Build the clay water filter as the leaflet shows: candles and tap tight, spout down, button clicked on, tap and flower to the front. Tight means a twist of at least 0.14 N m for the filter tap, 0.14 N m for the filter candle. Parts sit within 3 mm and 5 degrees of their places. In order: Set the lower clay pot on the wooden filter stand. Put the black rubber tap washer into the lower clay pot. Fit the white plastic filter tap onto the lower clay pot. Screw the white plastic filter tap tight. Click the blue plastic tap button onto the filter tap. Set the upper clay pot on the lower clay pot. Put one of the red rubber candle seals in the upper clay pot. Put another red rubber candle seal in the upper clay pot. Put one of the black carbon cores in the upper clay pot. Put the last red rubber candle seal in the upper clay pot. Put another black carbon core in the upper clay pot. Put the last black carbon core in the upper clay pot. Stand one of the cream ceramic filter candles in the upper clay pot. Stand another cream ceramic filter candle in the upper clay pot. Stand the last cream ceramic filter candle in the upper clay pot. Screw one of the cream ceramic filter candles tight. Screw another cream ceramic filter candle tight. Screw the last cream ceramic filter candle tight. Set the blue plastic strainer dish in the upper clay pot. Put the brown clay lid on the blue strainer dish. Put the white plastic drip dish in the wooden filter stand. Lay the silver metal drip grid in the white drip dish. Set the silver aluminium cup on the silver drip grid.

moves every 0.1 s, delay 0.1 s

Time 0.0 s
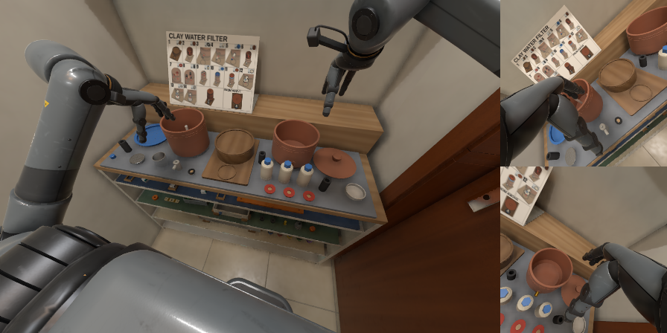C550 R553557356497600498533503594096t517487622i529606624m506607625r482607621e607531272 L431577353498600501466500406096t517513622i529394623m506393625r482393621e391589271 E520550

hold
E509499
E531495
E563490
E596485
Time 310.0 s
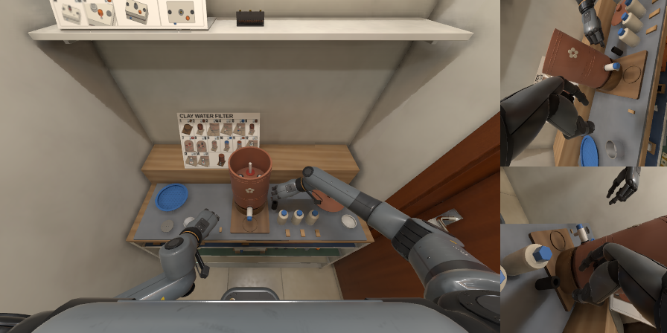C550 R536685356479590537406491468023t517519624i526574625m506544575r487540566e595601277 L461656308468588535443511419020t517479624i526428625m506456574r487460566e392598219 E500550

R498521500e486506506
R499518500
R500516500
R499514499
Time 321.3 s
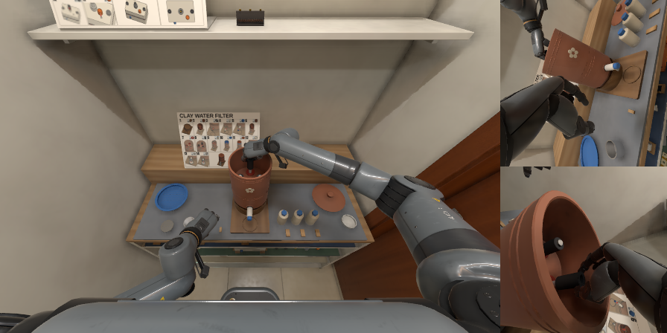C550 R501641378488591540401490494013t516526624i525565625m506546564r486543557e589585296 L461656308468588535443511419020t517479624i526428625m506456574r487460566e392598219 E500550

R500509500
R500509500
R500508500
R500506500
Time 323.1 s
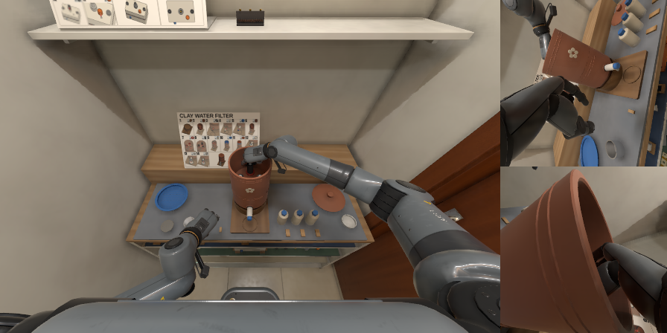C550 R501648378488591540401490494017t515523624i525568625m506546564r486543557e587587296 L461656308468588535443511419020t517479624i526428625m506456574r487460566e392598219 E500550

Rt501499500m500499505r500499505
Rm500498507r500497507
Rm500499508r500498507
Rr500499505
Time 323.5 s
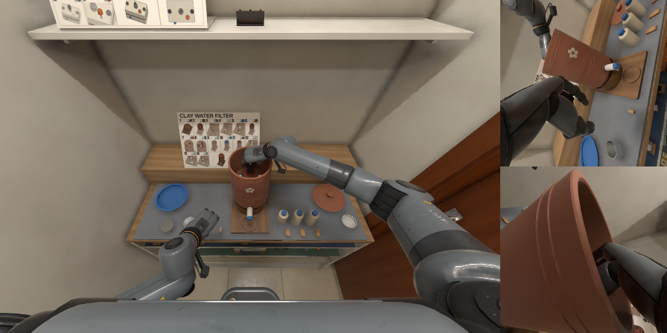C550 R501648378488591540401490494020t516521624i526571625m506544569r487541562e587587296 L461656308468588535443511419020t517479624i526428625m506456574r487460566e392598219 E500550

Rm500500504r500500503
R500498500
R500496500r500500501
R500492500
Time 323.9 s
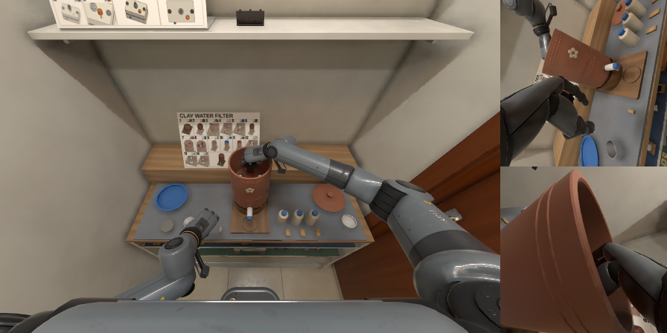C550 R501647378488591540401490494019t516521624i526571625m506544574r487540566e587587296 L461656308468588535443511419020t517479624i526428625m506456574r487460566e392598219 E500550

R500489499
R500485500
R500482500
R501480500
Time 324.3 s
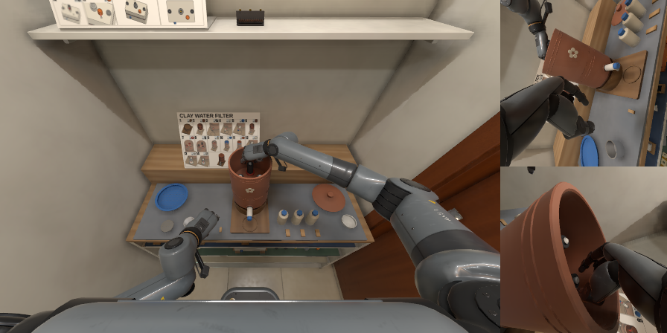C550 R501642378488591540401490494019t516521624i526571625m506544574r487540566e589585296 L461656308468588535443511419020t517479624i526428625m506456574r487460566e392598219 E500550

R501478499500500499500e507488502
R501475499501500498500e507486503
R501473499501500497500
R503473497501501497500
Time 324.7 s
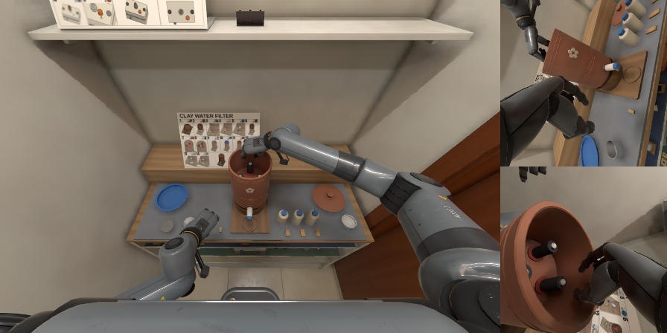C550 R502632377490591541401492494019t516521624i526571625m506544574r487540566e591580297 L461656308468588535443511419020t517479624i526428625m506456574r487460566e392598219 E500550

R506472496501501496500
R511476493501501496500
R518482490501502497500
R526489486501502498500
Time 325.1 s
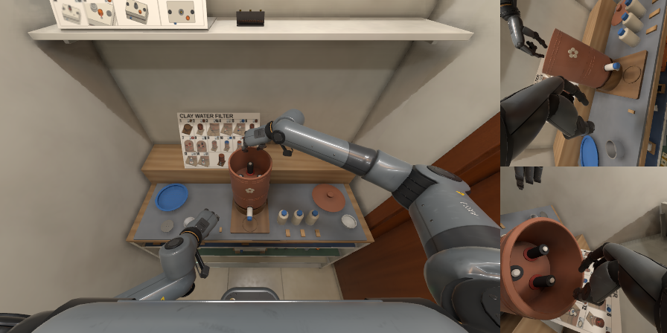C550 R506620375496590543400498496019t516521624i526571625m506544574r487540566e598575296 L461656308468588535443511419020t517479624i526428625m506456574r487460566e392598219 E500550

R532495483500502499500
R536499482500503499500
R538502481500503500500
R537504480499503500500
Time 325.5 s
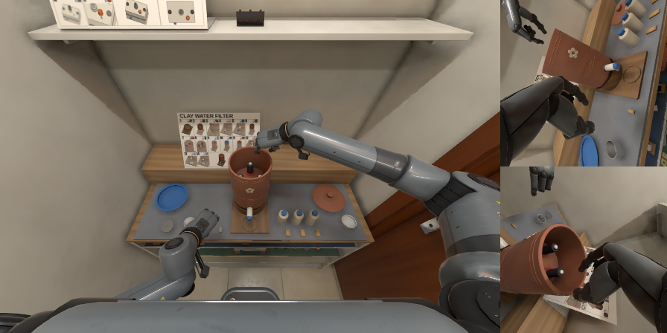C550 R520618368499590544400499500019t516521624i526571625m506544574r487540566e610572285 L461656308468588535443511419020t517479624i526428625m506456574r487460566e392598219 E500550

R536506480499503500500e525486472
R532511480500503500500
R527518479500503500500
R521525478499503500500
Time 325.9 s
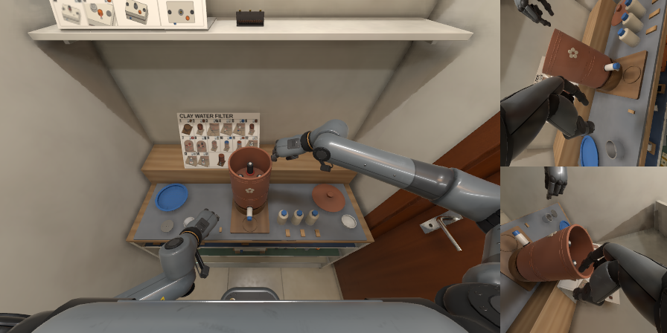C550 R536622359501590544400499505019t516521624i526571625m506544574r487540566e620567273 L461656308468588535443511419020t517479624i526428625m506456574r487460566e392598219 E500550

R517532477499504499500
R513537476500504499500
R509540476500504500500
R507540477500504500500
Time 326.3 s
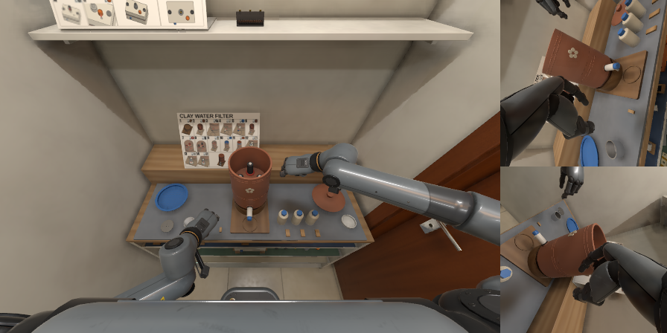C550 R543637349504590543401500510019t516521624i526571625m506544574r487540566e624571263 L461656308468588535443511419020t517479624i526428625m506456574r487460566e392598219 E500550

R506540479500504500500
R504539483500503500500
R502538487500502500500
R498536491501502500500
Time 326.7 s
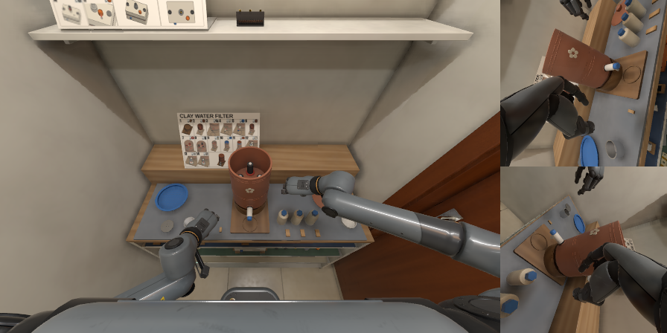C550 R545654340506590542401499515019t516521624i526571625m506544574r487540566e622581256 L461656308468588535443511419020t517479624i526428625m506456574r487460566e392598219 E500550

R496535494
R496535495500501500500
R496534496
R496531496
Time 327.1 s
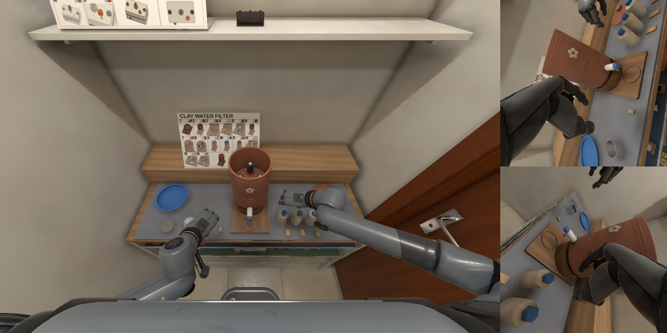C550 R544670337507590542402499517019t516521624i526571625m506544574r487540566e617591253 L461656308468588535443511419020t517479624i526428625m506456574r487460566e392598219 E500550

R497527497
R497523498
R498520499
R499516500
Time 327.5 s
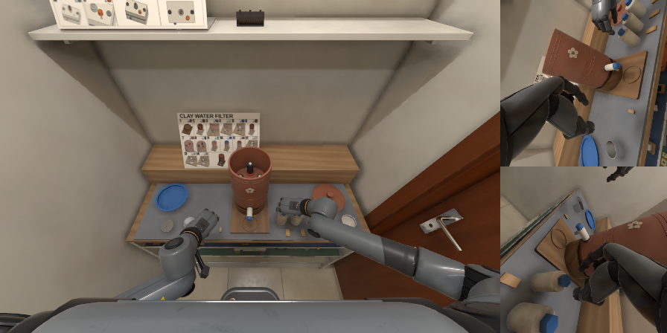C550 R542682336507590542402499517019t516521624i526571625m506544575r487540566e613597253 L461656308468588535443511419020t517479624i526428625m506456574r487460566e392598219 E500550

R500513500
R500510500
R500508500
R500505500
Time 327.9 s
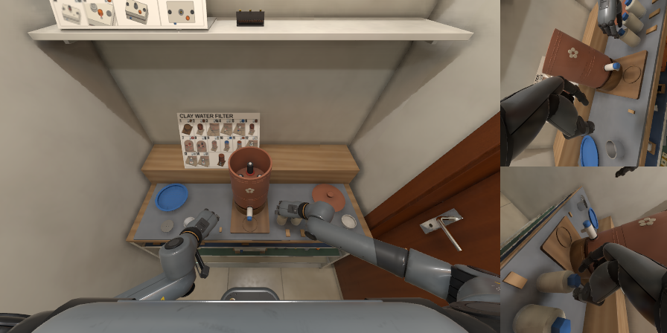C550 R542688336507590543402499517019t516521624i526571625m506544574r487540566e611599254 L461656308468588535443511419020t517479624i526428625m506456574r487460566e392598219 E500550

R500503500
R500501500
hold
hold
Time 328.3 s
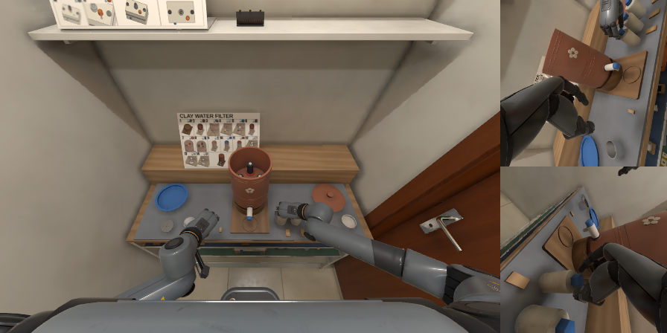C550 R542689336507590543402499517019t516521624i526571625m506544574r487540566e611600254 L461656308468588535443511419020t517479624i526428625m506456574r487460566e392598219 E500550

hold
R500500499
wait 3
Rt501503500i500496500
Rt500506500i499494500
Ri499494500
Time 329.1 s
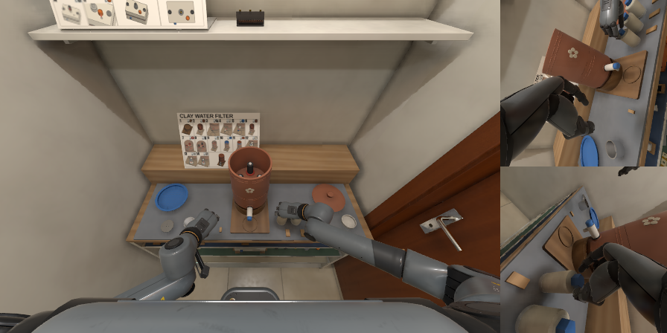C550 R542689336507590543402499517017t517523624i526569625m506544574r487540566e611600254 L461656308468588535443511419020t517479624i526428625m506456574r487460566e392598219 E500550

Rt500502500i499493500
Rt501503499i500496499
Rt501510498i499490497m500500498r500500498
Rt502518495i499485494m500500497r500500497
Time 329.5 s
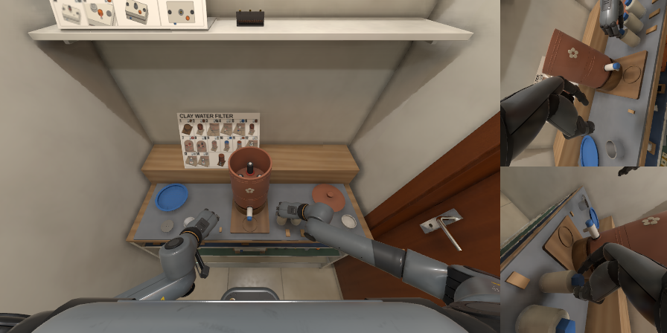C550 R542689336507590543402499517013t516524624i525564625m506544574r487540566e611600254 L461656308468588535443511419020t517479624i526428625m506456574r487460566e392598219 E500550

R500499500t502520494i499483493
Rt503520494i499482493m500500497r500500497
Rt503513497i499487496m500500497r500500497
Rt503508499i499491498m500500497
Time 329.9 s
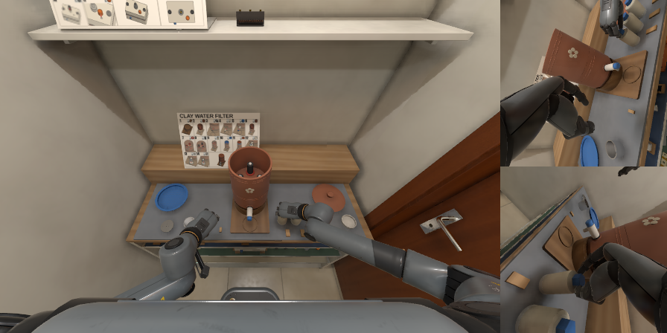C550 R542689336507590543402499517010t515527623i525564625m506544571r487540563e611600254 L461656308468588535443511419020t517479624i526428625m506456574r487460566e392598219 E500550

Rt504508499m500500497r500500497
Rm500500497
Rm500500497r500501497
hold
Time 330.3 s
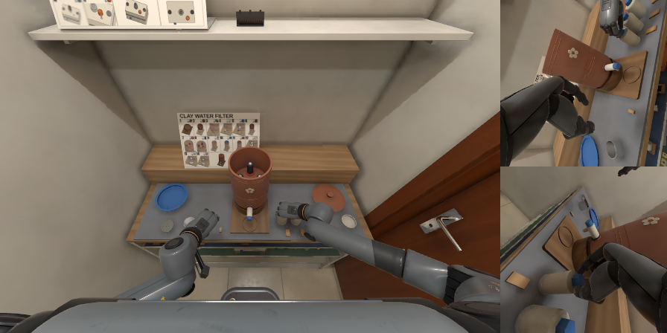C550 R542689336507590543402499517011t516526624i525564625m506544567r487541559e611600254 L461656308468588535443511419020t517479624i526428625m506456574r487460566e392598219 E500550

Ri499491497m500500497r500501498
hold
hold
R500498500t502510498m500501499r500501499
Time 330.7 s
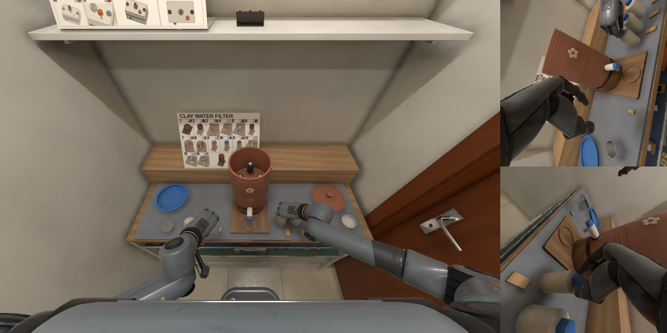C550 R542689336507590543402499517012t516526624i525564625m506544564r487542557e611600254 L461656308468588535443511419020t517479624i526428625m506456574r487460566e392598219 E500550

R500496500
R500494500
R500491499
R500486500
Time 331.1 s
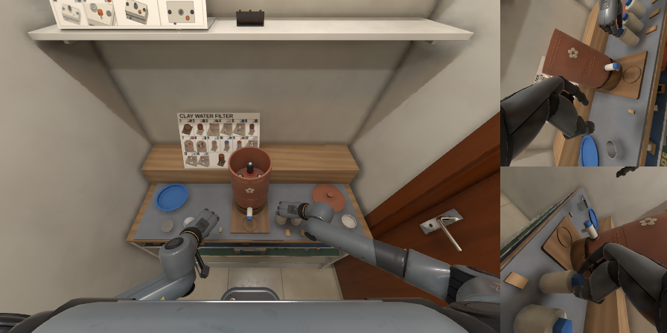C550 R542686336507590543402499517012t516526624i525564625m506545563r486543556e612599253 L461656308468588535443511419020t517479624i526428625m506456574r487460566e392598219 E500550

R500481500t501511497
R500476501t502513497i499489497
R501471502500499500500t502514497i499487496
R500465503500498500500t503516496i499485495
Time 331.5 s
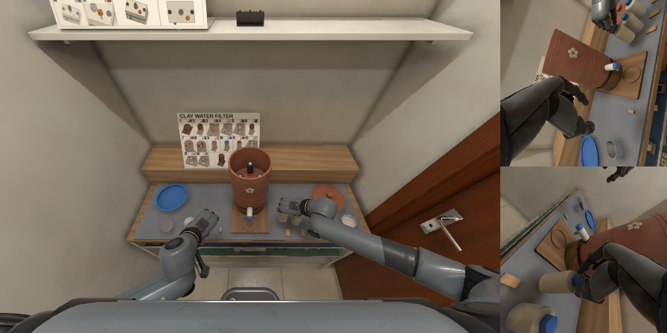C550 R543676337507590543401499517011t516527624i525564625m506545563r486543556e616594253 L461656308468588535443511419020t517479624i526428625m506456574r487460566e392598219 E500550

R500461504500498500500t503517495i499483494
R500458505500498500500t503519495i498481493
R500457507500497500500e512473509
R499456510500497500500t504518495
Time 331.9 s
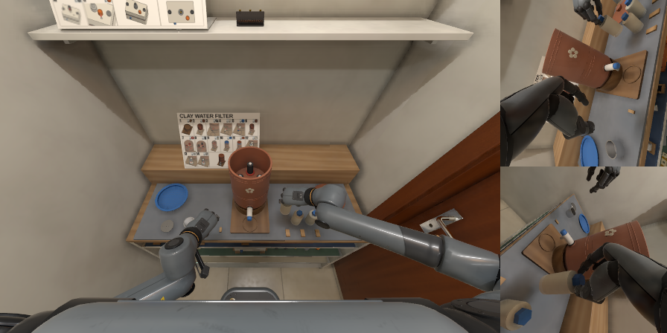C550 R543658339505590543401499513010t515528623i525563625m506545563r486543556e621582256 L461656308468588535443511419020t517479624i526428625m506456574r487460566e392598219 E500550

R499455513499497500500
R500457516499496500500t501508498i499493498
R500457519500496500500t501507498
R499457519500496500500t499495503i500507504m500499512r500498510
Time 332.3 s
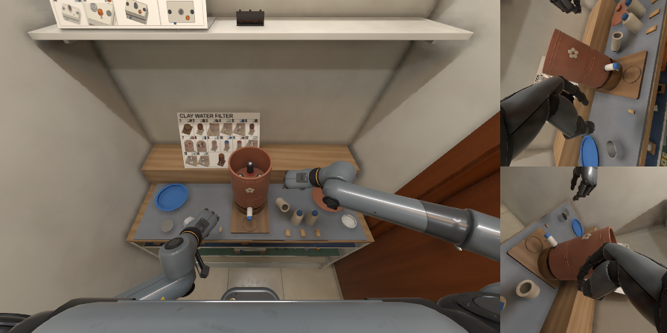C550 R542638346503590543400499508000t517540621i524550621m506545563r486543556e624568263 L461656308468588535443511419020t517479624i526428625m506456574r487460566e392598219 E500550

R498456519500496500500t500497503i500505504
R497456519499496500500t500499502i500503503
R496456520499496500500t500503501i499497501r500500503
R493458520500497500500t500505500i499495500
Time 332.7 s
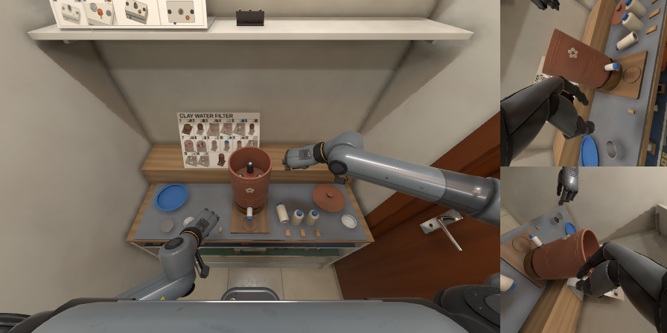C550 R541618355500590543400499502000t517538624i524554626m506544575r487541566e623560270 L461656308468588535443511419020t517479624i526428625m506456574r487460566e392598219 E500550

R490461520500497500500t501503499i500495498
R486464521500496500500t501510497i499488496m500500498r500500498
R482468521500496500500t502517494i499483493m500500497r500500497
R479474519500497500500t502519493i498481491
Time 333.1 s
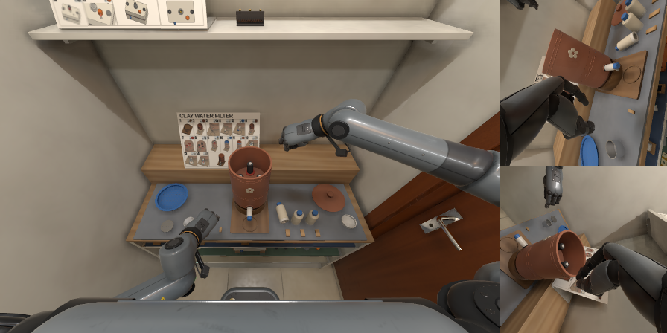C550 R535602364498590543400500496000t516541623i524549625m506544573r487541565e618558279 L461656308468588535443511419020t517479624i526428625m506456574r487460566e392598219 E500550

R477480516500497500500t502513496i499488495m500500497r500500497
R475486514500497500500t503504499i500499499m500500497r500500497
R474492512500498500500t504512497i499491496m500500497
R473497511500498500500t504513496i499488495m500500497r500501498
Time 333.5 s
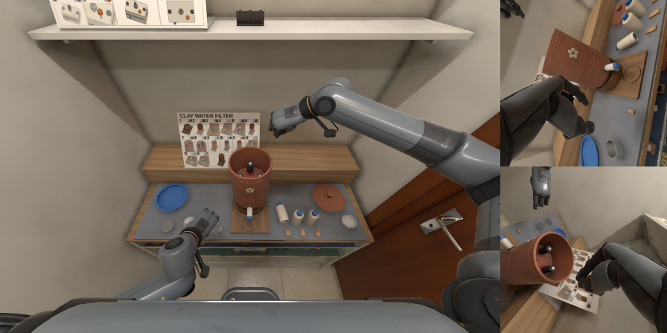C550 R524596370496590543400500492000t515542623i524550625m506544570r487541561e610560289 L461656308468588535443511419020t517479624i526428625m506456574r487460566e392598219 E500550

R471500510501498500500t504519493i499482492m500500497r500501498
R470501509501498500500t503511496i499488495m500500497r500501498e480501518
R471501509500498501500t503501500i500499500m500501500r500501500
R475503508500496501500t503500500m500500504r500499503
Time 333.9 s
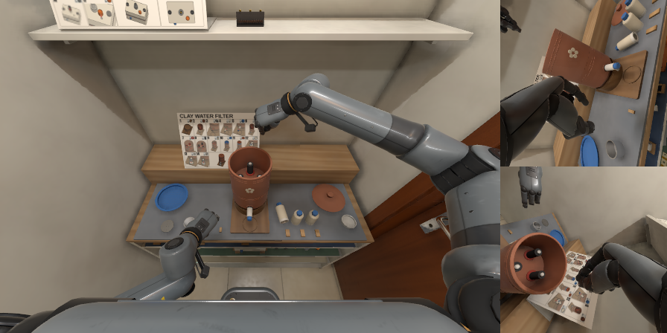C550 R511597374494590542401499488000t514543623i524550625m506544566r487542559e601561297 L461657308468588535443511419020t517479624i526428625m506456574r487460566e392598219 E500550

R479507507501494500500t503503499i500497499m500500505r500499504
R484512505501491500500t502502499i500498499m500499505r500499504
R488516504500489500500t502504499i500497499
R494519503500488500500t503506498i500495498
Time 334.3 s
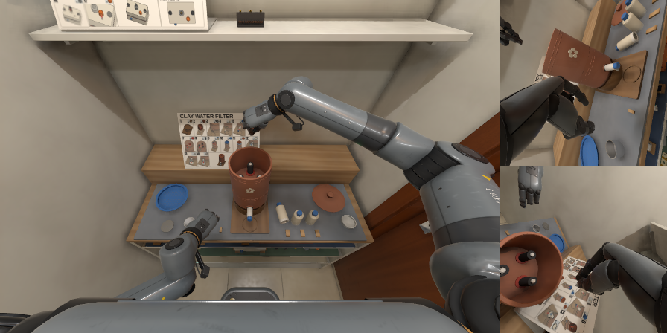C550 R503602377489590542403499476000t515541624i524549625m506543572r487541564e593565302 L461657308468588535443511419020t517479624i526428625m506456574r487460566e392598219 E500550

R497520502500486500500t503508498i500495498m500500499
R499520501500486500500t503506499i500497499
R500519500500488500500t502502500i500502501m500501500
R500517500500489500500m500500502r500500501
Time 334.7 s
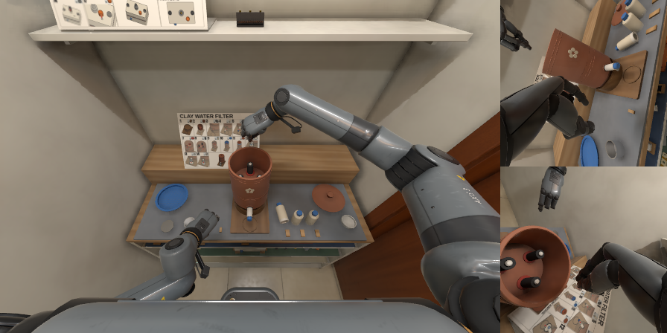C550 R502611377481590539410499456000t515541624i524549625m506544572r487541564e588569304 L461657308468588535443511419020t517479624i526428625m506456574r487460566e392598219 E500550

R500514500500490500500r500500502
R501511500500492500500i500499499m500500502
R501509500500494500500t502503499i500498499
R501507500500496500500t502502500i500499500
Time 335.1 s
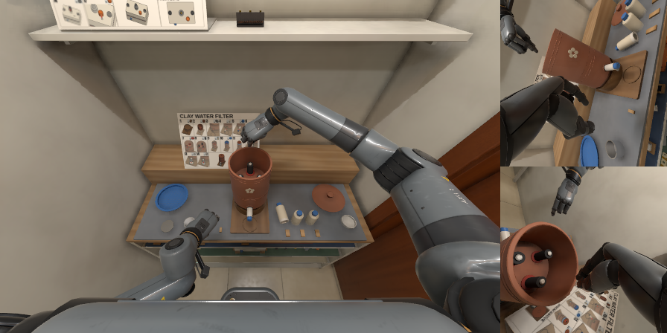C550 R502616377476590536416499445000t515540624i524549625m506544574r487541566e584571305 L461657308468588535443511419020t517479624i526428625m506456574r487460566e392598219 E500550

R500504500500497500500i500501500
hold
hold
hold
hold
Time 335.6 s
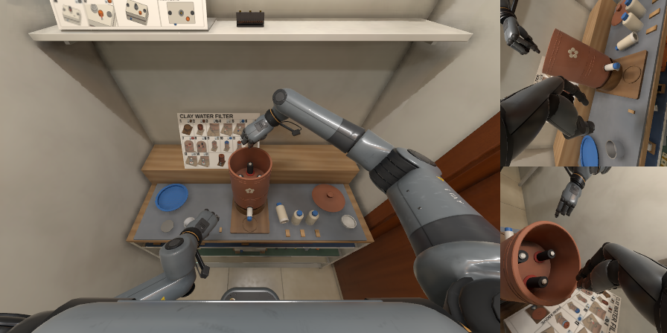C550 R502617377475590535418499443000t515540624i524550625m506544574r487541566e583571305 L461657308468588535443511419020t517479624i526428625m506456574r487460566e392598219 E500550

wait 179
Rt501500500i500504501m500500502
Rt501487502i501517503m500501513
Rt499474502i503538503m500517536
Rt501458500i505550499m500541546
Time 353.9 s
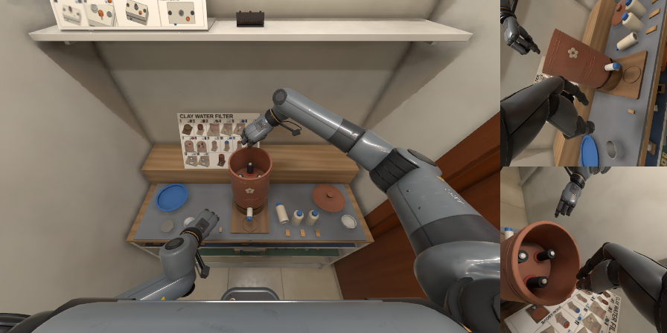C550 R502617377475590535418499443008t516530626i525564628m506545590r487541566e583571305 L461657308468588535443511419020t517479624i526428625m506456574r487460566e392598219 E500550

Rt502464498i504538497m500555535
Rt502471495m500544514
Rt501484496i501510497
Rm500512499
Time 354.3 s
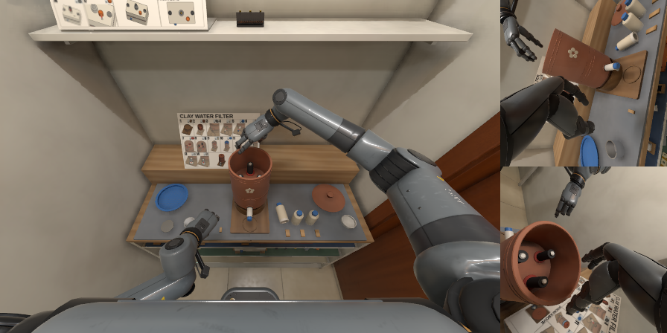C550 R502617377475590535418499443094t517491623i529603625m506600625r487541566e583571305 L461657308468588535443511419020t517479624i526428625m506456574r487460566e392598219 E500550

Rm500507500
hold
Rm500501500
R503500499500501500500
R507500497499502499500
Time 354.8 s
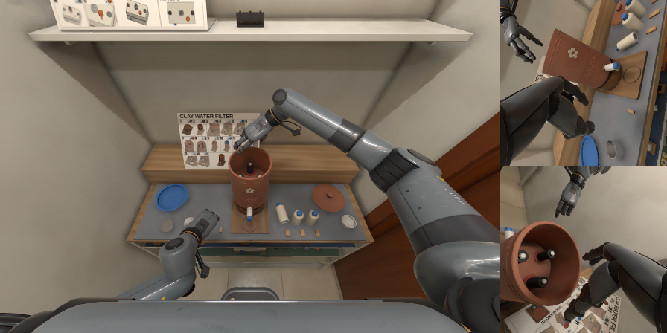C550 R502617377475590535418499443096t517487622i529606623m506607625r487541566e583572305 L461657308468588535443511419020t517479624i526428625m506456574r487460566e392598219 E500550

R513499494497505499500t500502501i500499501m500499501
R520498490496508498500t500507502i500497501m500497501r500500499e522495491
R529497486494510497500t500501500i500501500m500499500r500500501e529493487
R536497483492513497500t500508502i500495502m500493500r500499500e533493483
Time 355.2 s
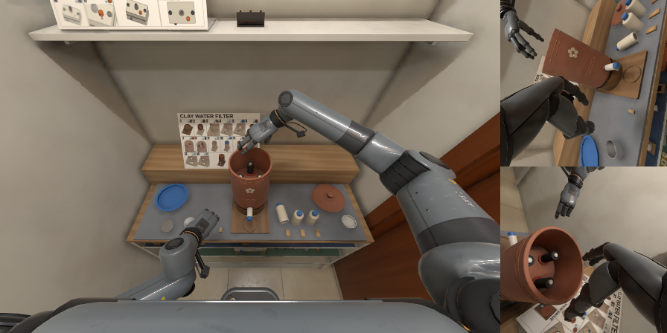C550 R509617374481592533413499451096t517491623i529604624m506605625r487541566e593570301 L461657308468588535443511419020t517479624i526428625m506456574r487460566e392598219 E500550

R540497481491515497500t500502501i500495501m500499500e535492479
R541496480491515497500m500496500e533489476
R540497481491515497500t500502500i500498500m500497500
R539500482491515497500i500501499r500500501
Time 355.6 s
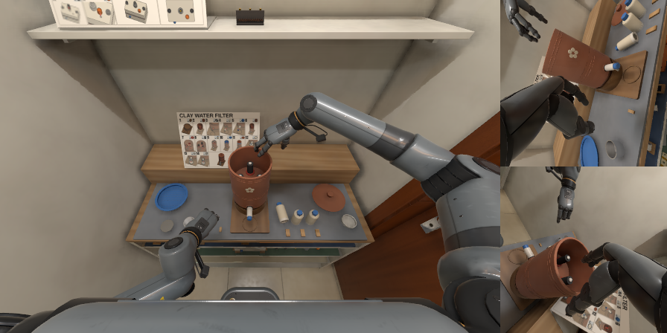C550 R527615366492597524404499472088t517494624i528596626m506601625r487540566e607565291 L461657308468588535443511419020t517479624i526428625m506456574r487460566e392598219 E500550

R537505483491515498500t500503499i500502498m500496499
R533511484490515499500t499502500
R529518486490515501500t499502500m500497500
R526524488490515502500t500502500i500499499m500498500
